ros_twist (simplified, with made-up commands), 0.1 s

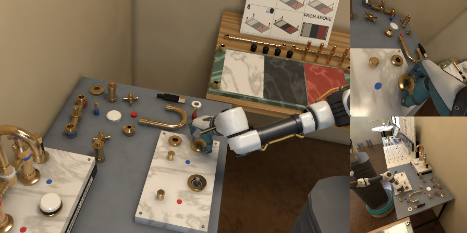R 280 -512 40, 0 -1 -100, 41 -91 1, 29, tips 16 16 111, 15 77 112, 6 45 64, -10 42 57, -22 41 52. Base. Camera 504 299 938, -12 -72 -69, -99 9 8

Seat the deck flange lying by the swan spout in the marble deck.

twist: {linear: {x: 0.003, y: -0.002, z: 0.012}, angular: {x: 0.00, y: 0.00, z: 0.00}}
gripper: {position: 0.028}
thumb: {thumb_x: 0.000, thumb_y: 0.000, thumb_z: 0.000}
index: {index_x: 0.000, index_y: 0.000, index_z: 0.000}
middle: {middle_x: 0.000, middle_y: 0.000, middle_z: 0.000}
ring: {ring_x: 0.000, ring_y: 0.000, ring_z: 0.000}
little: {little_x: 0.000, little_y: 0.000, little_z: 0.000}
cmd_vel: {linear: {x: 0.000, y: 0.000}, angular: {z: 0.00}}
